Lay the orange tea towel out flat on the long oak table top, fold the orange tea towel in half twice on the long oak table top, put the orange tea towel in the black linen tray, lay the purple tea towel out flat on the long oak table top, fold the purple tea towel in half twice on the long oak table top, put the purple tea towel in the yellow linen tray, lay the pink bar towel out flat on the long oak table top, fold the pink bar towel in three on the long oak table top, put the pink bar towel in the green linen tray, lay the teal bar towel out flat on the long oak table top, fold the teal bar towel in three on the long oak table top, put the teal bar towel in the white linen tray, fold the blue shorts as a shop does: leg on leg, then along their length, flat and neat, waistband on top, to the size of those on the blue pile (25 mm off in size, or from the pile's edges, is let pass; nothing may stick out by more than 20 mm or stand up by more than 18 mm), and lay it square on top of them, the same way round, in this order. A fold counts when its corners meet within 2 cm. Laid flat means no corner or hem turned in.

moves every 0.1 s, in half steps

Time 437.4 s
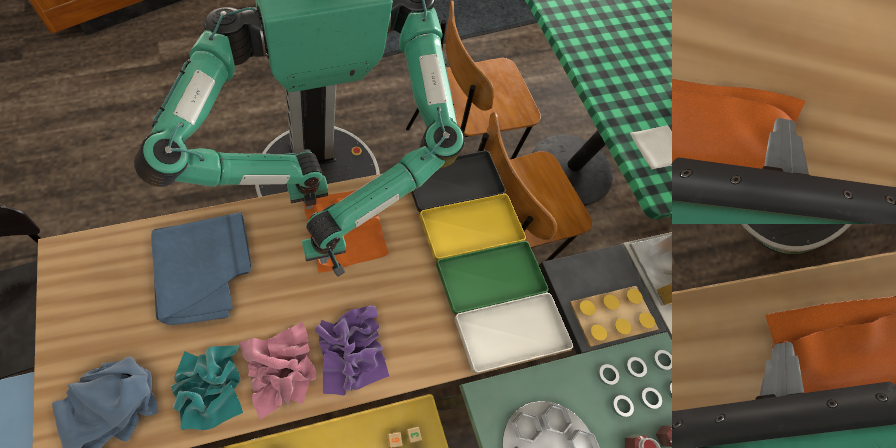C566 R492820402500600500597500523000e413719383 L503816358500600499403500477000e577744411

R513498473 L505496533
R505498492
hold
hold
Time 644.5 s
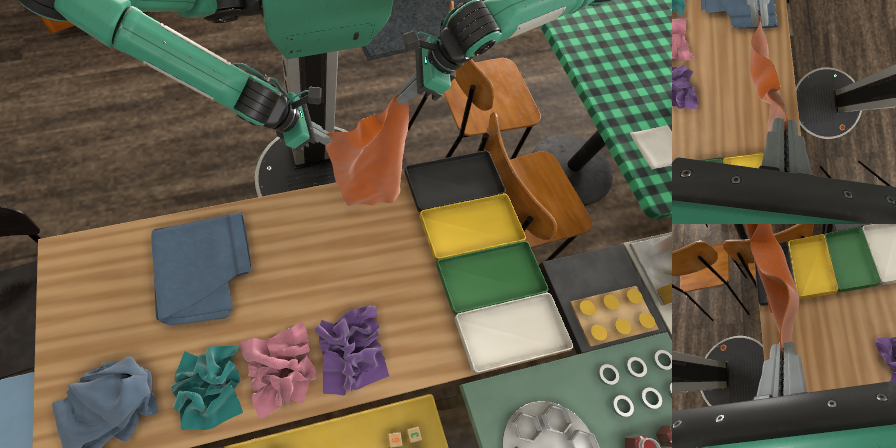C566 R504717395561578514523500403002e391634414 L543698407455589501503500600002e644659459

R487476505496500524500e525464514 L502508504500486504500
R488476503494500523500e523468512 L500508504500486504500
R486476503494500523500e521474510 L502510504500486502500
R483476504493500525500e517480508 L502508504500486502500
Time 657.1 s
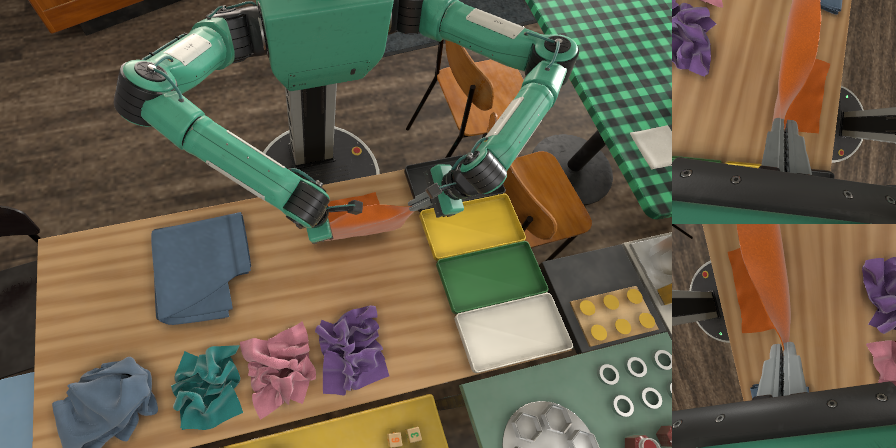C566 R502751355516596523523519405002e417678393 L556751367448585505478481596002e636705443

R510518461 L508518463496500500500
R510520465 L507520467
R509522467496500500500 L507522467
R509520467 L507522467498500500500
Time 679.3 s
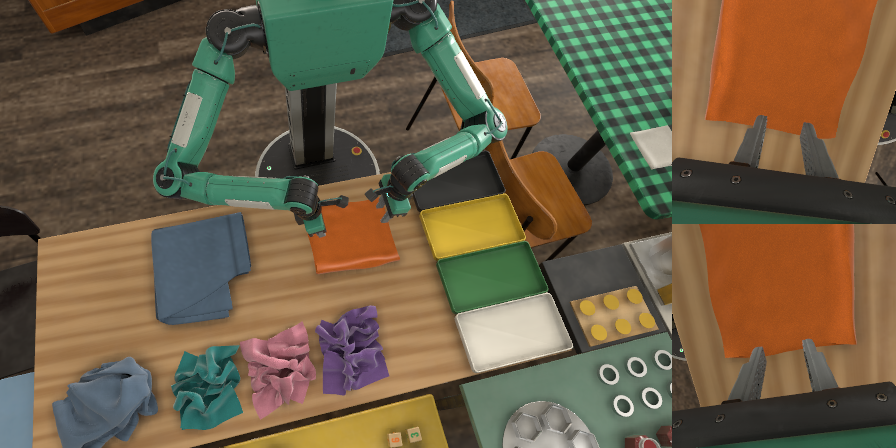C566 R500800376520598505523500403040e404773400 L545799386480598495477500597037e622776447

R502496502498500500540 L500498502500500500540
R500498502498500500540 L500498502500500500540
R500498502500500500525 L500498502500500500520
hold
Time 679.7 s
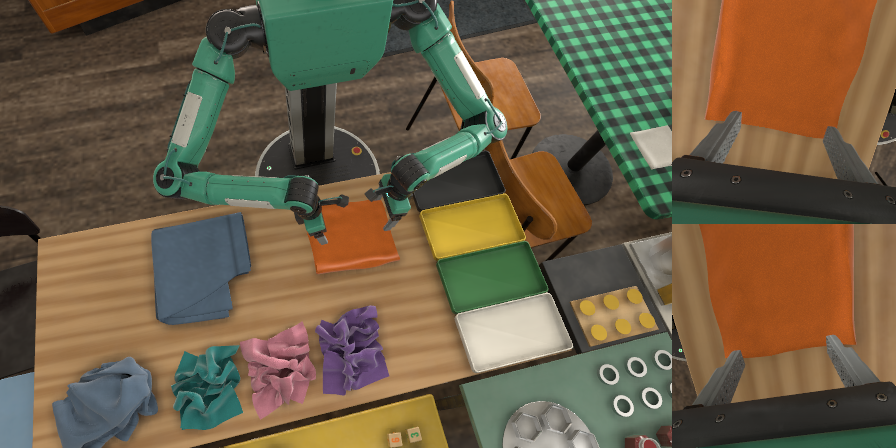C566 R500800376520598505523500403088e404773400 L545799386480598495477500597088e622776447

R500498502
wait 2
R509498493500486500500 L493498509500486500500
R516498483500472498500 L486498515498470502500
R520498482502464498500 L482500516498464502500
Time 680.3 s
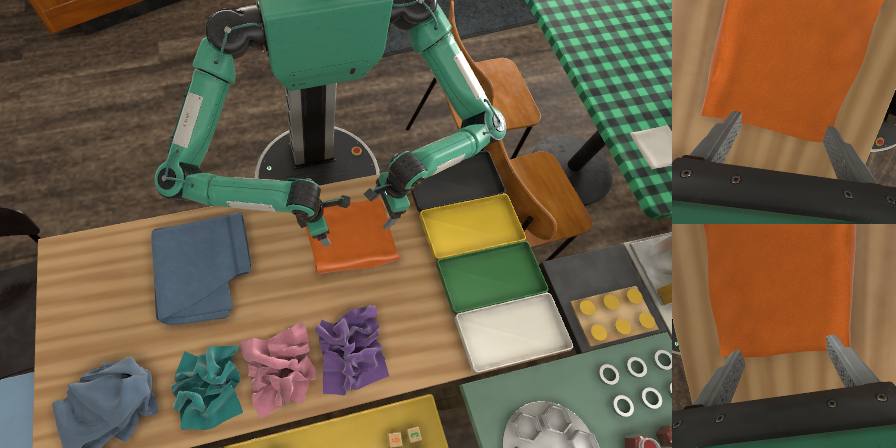C566 R502800374520598507533500406088e406772399 L543799388480598492466501594088e621777448

R520498484502464498500 L482498516498466502500
R518496482500466498500 L480498518500466502500
R518496482500466498500 L480498518498466502500e494510501
R518498482500466498500 L482496518498466502500e500498498
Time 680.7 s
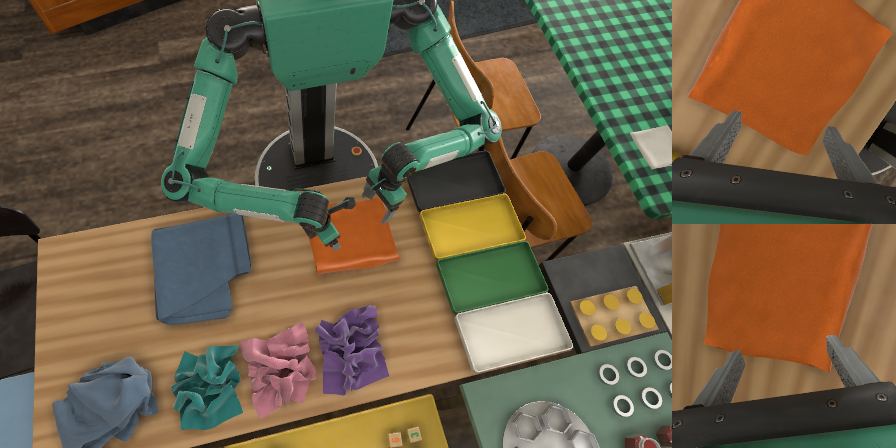C566 R506799370519597513556501417088e412770395 L539799391481597486443501582088e619780449

R518500484502466498500 L484496519498464502500e500500498
R520498484502464498500 L484496519498464502500e492508499
R518498482500464498500 L482498520500466502500e494502495
R518496482500466498500 L482498518500466502500e499492490
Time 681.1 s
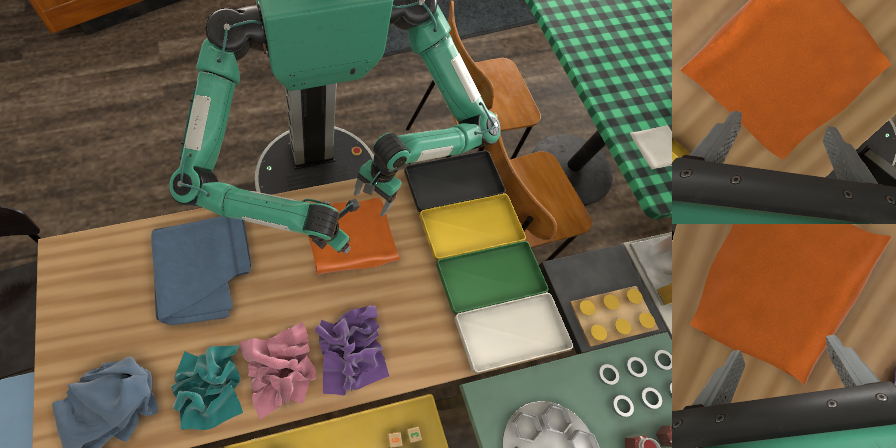C566 R510800366516597519576501435088e418767392 L536799395484597481424501565088e619780448

R518498482500466498500 L482500516498466502500e493498491
R521500488500466498500 L481502510498466502500e489498487
R523502494500466500500 L477504506500466502500e488488479
R522504498500466500500e536478483 L476504502500466500500e487480473
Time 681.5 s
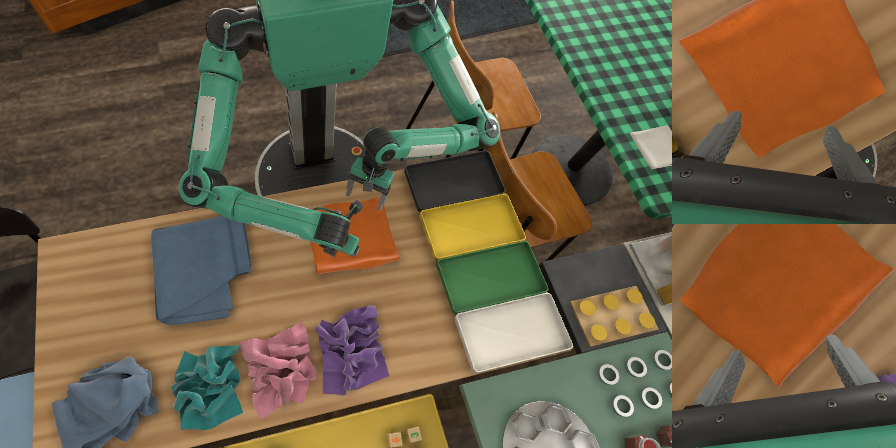C566 R515800363511597524590500457088e426765389 L532799397489596476410500543088e617779445

R522504496500466500500e532466481 L478504502500466500500e485480470
R522504496500466500500e534472483 L478504504500466500500e485480472
R524504496498466500500 L476504504500464500500e481480470
R524502496498466500500 L475504506500466500500e479480470
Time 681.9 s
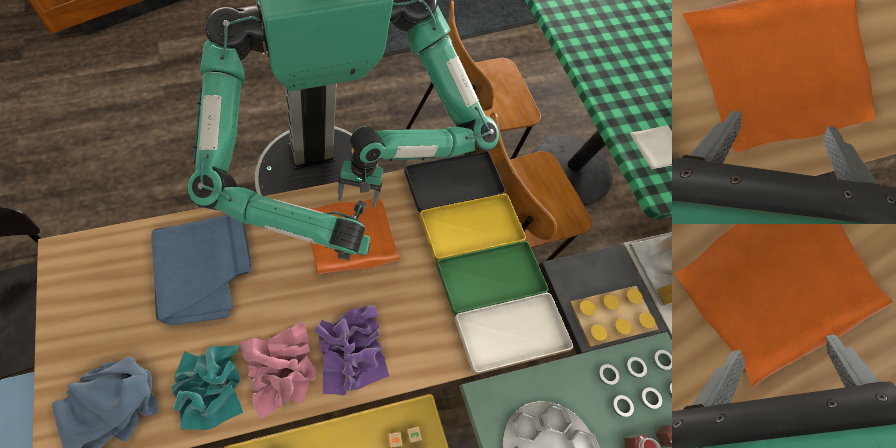C566 R520801362505597525598500481088e433759386 L527801397496597474402500518088e613775439

R522504496500464500500 L475502506500466500500e479480470
R522504496500464500500 L476502504500466500500e477478470
R522502496500466500500 L478504504500466500500e477478472
R522504496500466500500 L478504504500466500500e475478471
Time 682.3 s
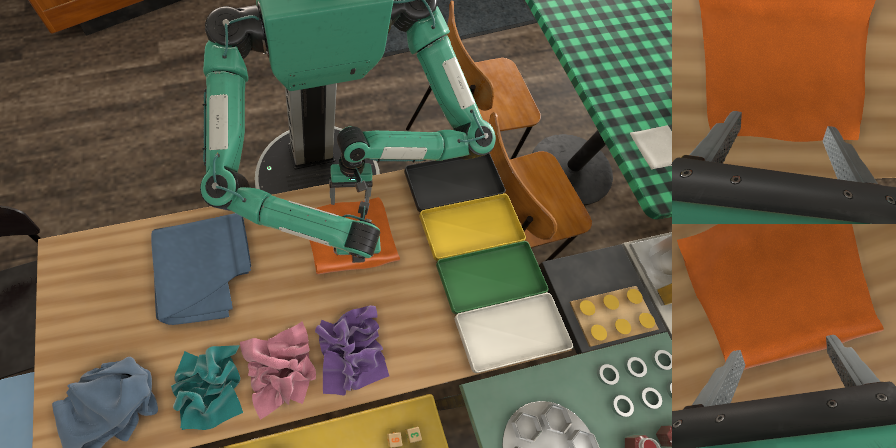C566 R525802360498597526600500508088e441757385 L522802398502596474400500492088e608770432

R520504496498468500500 L478504504500468500500e474480473
R512500499498480500500 L486500503500480500500e485486484
R504498500 Le496496496
hold
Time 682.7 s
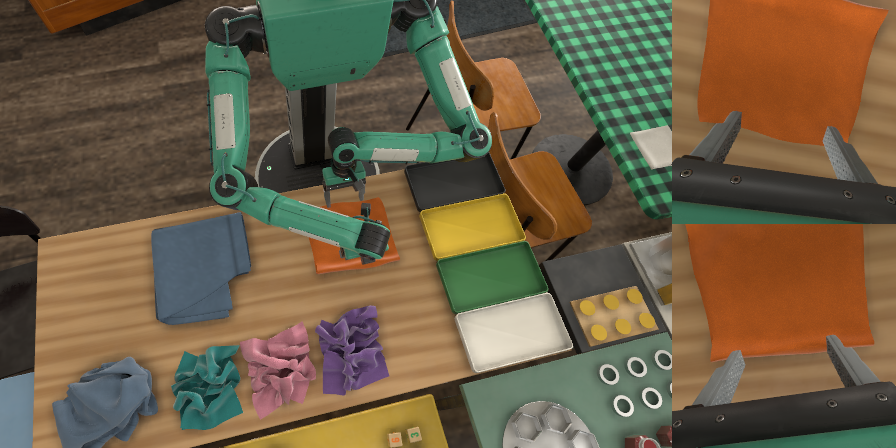C566 R528803360494597525597500523088e446755384 L518802398506597475403500477088e604767429

L500498502500500500500
hold
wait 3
R502518502 L504520502e510490499
R502538502 L506542501e516484500
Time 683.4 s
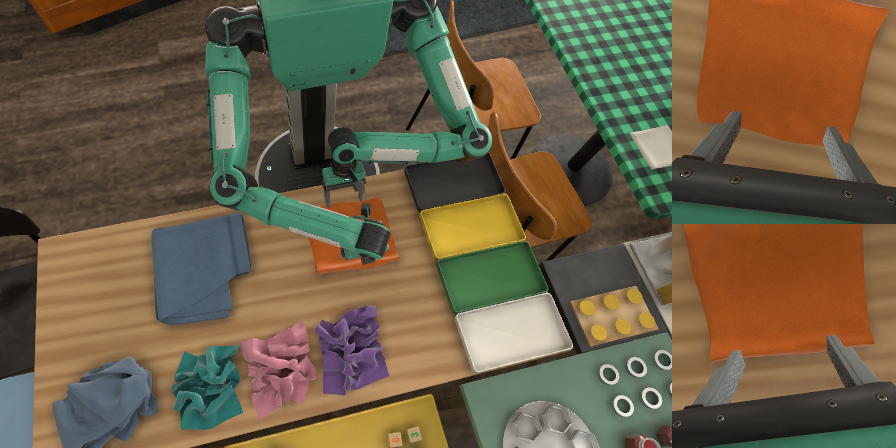C566 R528805360494597525597500523088e446756385 L519804398506597475403500477088e605767428

R502546502 L506548499e514496505
R502544500 L504546500e509512511
R502546502 L502548502500500502500
R502540502500500498500 L502546500
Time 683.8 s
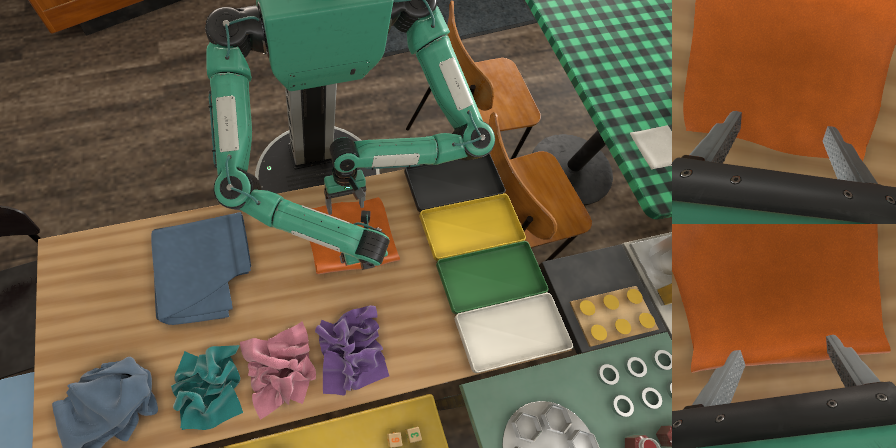C566 R528815359494597525597501523088e448760386 L520815398506597475403500477088e607768430

R502522502 L502526500
hold
hold
R498498502
L500500502
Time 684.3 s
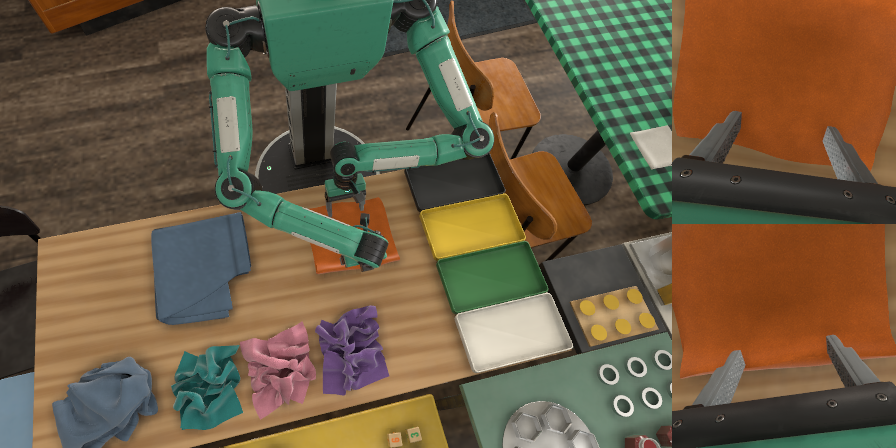C566 R529818360495597525597500523088e448762387 L520818397506597475403500477088e607770431

hold
hold
hold
R500508502 L500506502
R498516502 L498514504
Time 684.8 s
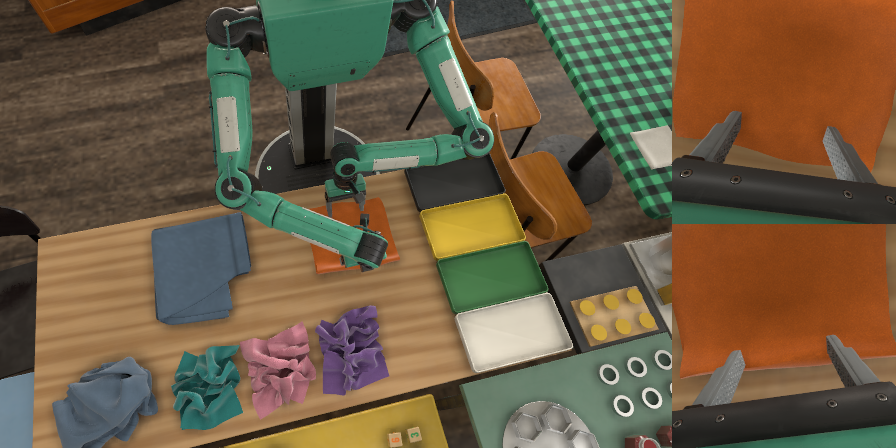C566 R528819359495597525597500523088e448762387 L520819397506597475403500477088e607770432

R500520502500500502500 L498520504
R500518502 L498520502500500498500
R502518502 L500518502
R500518502 L500516502
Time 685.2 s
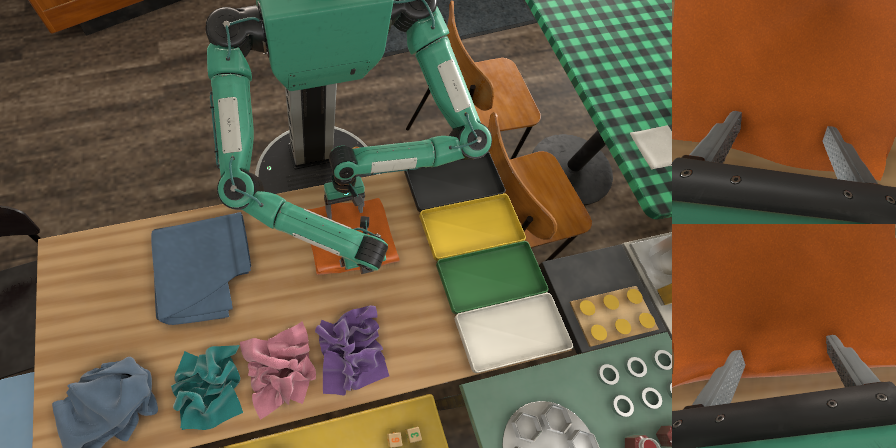C566 R529823360494597525597500523088e449763388 L520824398507597475403501477088e606772432

R498512502 L500510502
R498508502
hold
hold
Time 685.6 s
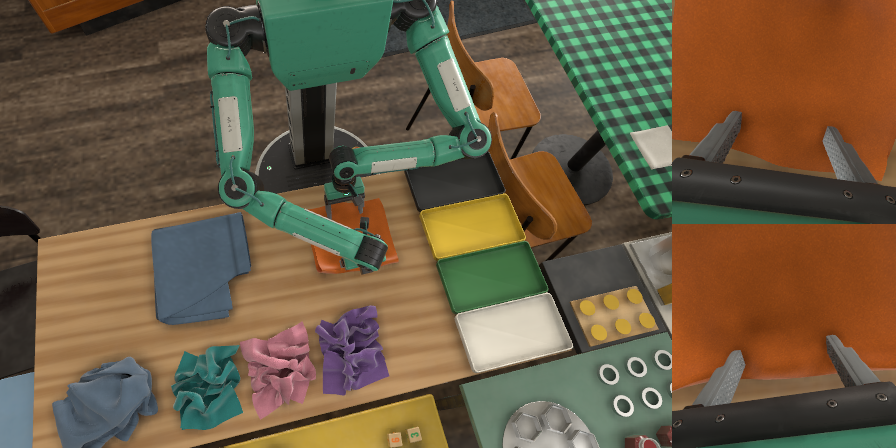C566 R529824359494597525597500523088e449764388 L520824398506596474403500477088e606772433

R498508502500500500496 L500510502502500500496
hold
R498508504500500500496 L500510502502500500496
hold
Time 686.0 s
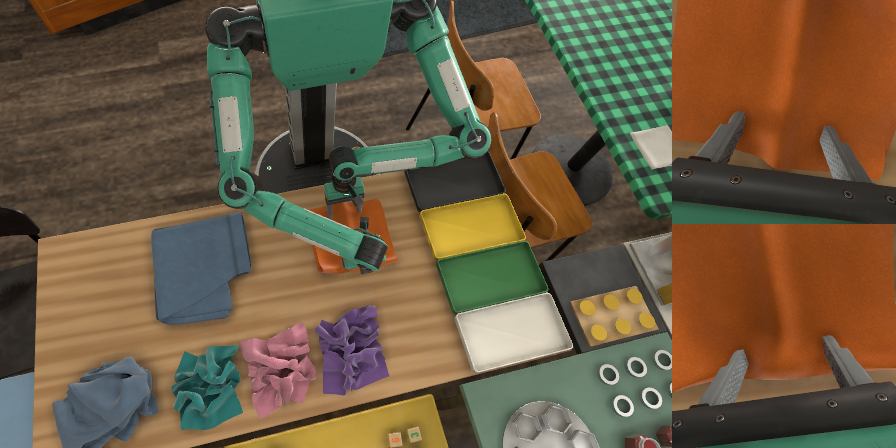C566 R529824359494597525597500523081e449764388 L520824398506597475403500477081e606772433

R498508502500500500496 L502508502500500500496
hold
R498508502500500500496 L500510502500500500496
hold
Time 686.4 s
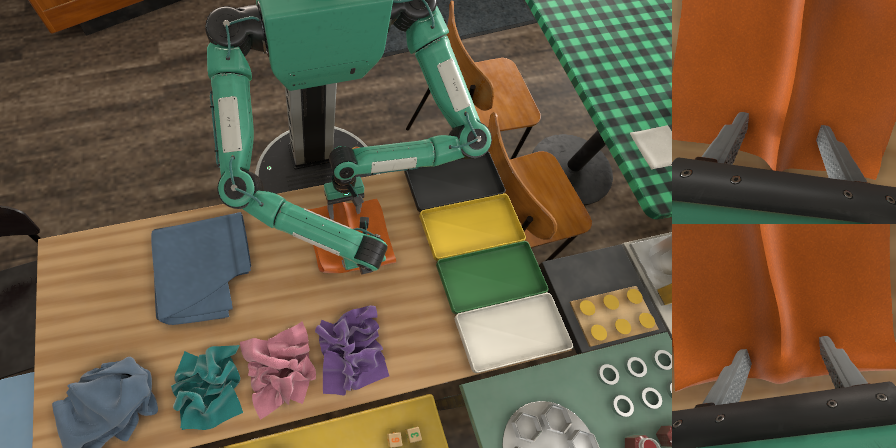C566 R529824359494597524597500523074e449764388 L520824398506596474403500477074e606772433

R498508504500500500496 L500510502502500500496
hold
R498508502500500502496 L502510502500500500496
hold
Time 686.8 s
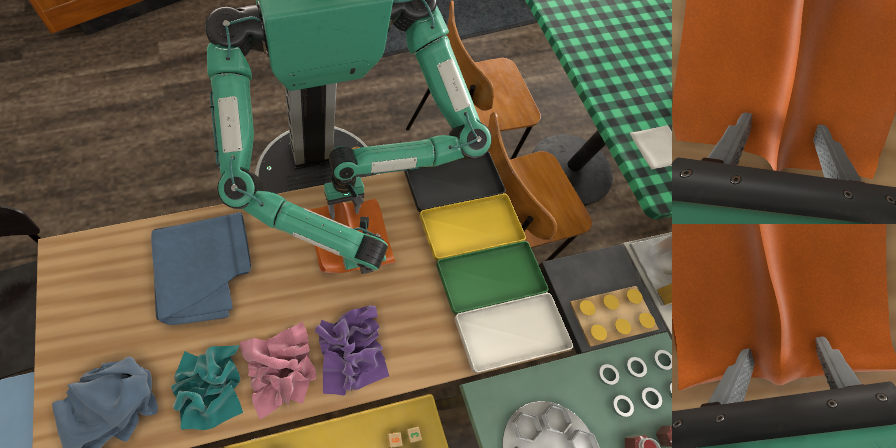C566 R529824359494597524597501523066e449764388 L520824398506596474403500477067e606772433

R498508502502500500496 L502510502500500500496
hold
R498508504500500500496 L500510502502500500496
hold
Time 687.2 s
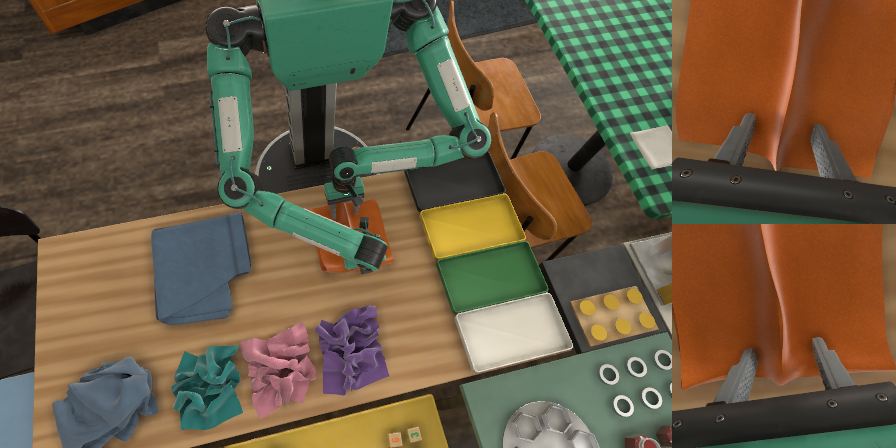C566 R529824359494597524597500523059e449764388 L520824398506597475403500477060e606772433

R498508502500500500496 L502510502500500500496
hold
R500508502500500502496 L502510502500500500496
hold
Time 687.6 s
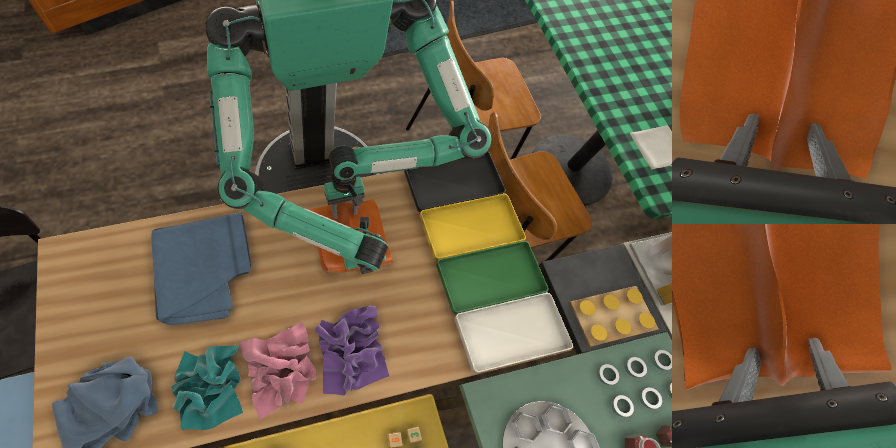C566 R529824359493597524597501524052e449764388 L520824398506596474403500477053e606772433

R498508504500500500496 L500510502502500500496
hold
R498508502502500500496 L500510502500500500496
hold
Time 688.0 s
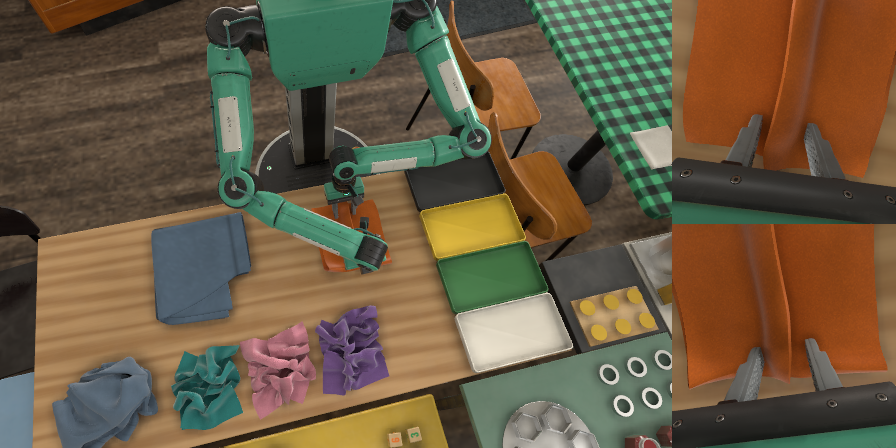C566 R529824359494597525597500524045e449764388 L520824398506596474403500477046e606772433

R498508502500500500496 L502510502502500500496
hold
R498508502500500500496 L502510502500500500496
hold
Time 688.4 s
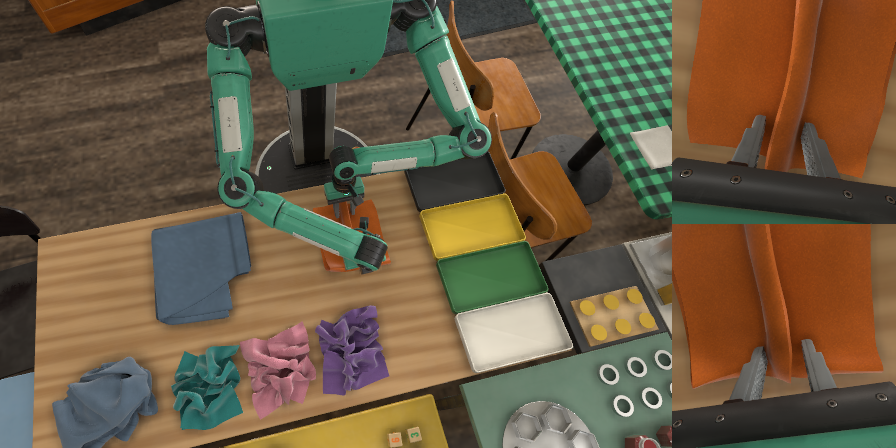C566 R529824359494597525597500524038e449764388 L520824398506596474403500477039e606772433

R498508504500500502496 L500510502500500498496
hold
R498508502500500500496 L502510502502500500496
hold
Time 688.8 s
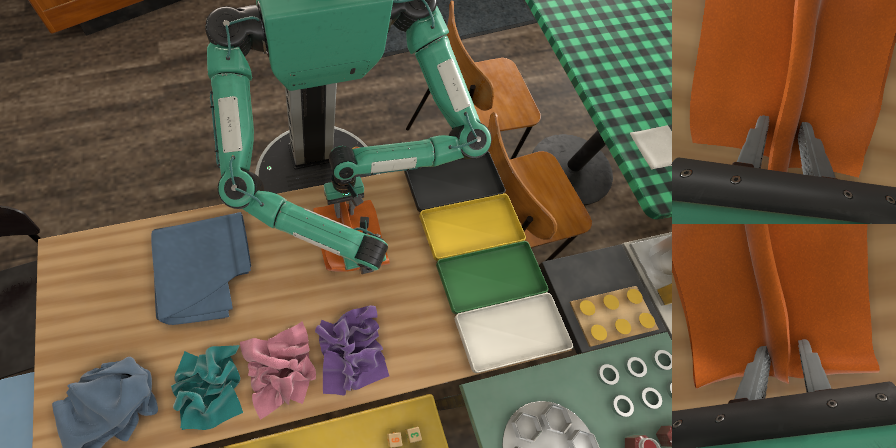C566 R529824359494597524597500524031e449764388 L520824398506597475403500477032e606772432

R498508502500502500496 L502510502500500500496
hold
R498508502502500500496 L502510502502500500496
hold
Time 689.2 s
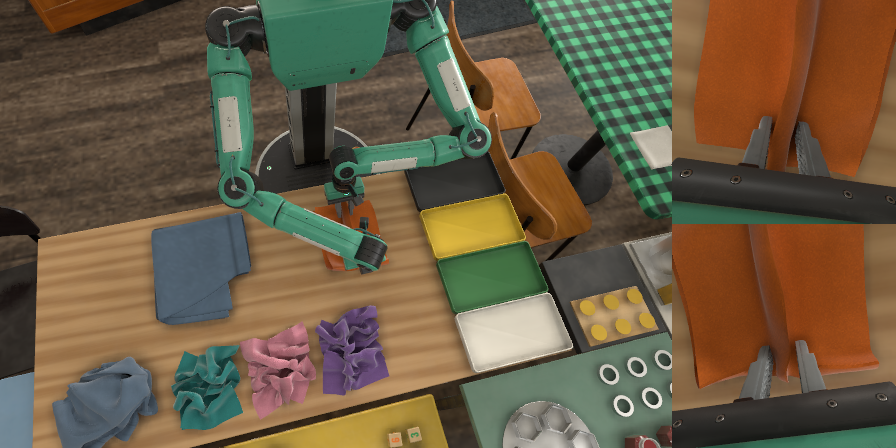C566 R528824359494597525597500523025e449764388 L520824398506597475403500477026e606772433

R500508502500500500496 L500510502500500498496
hold
R500508504500500500496 L500510500500500500496
hold
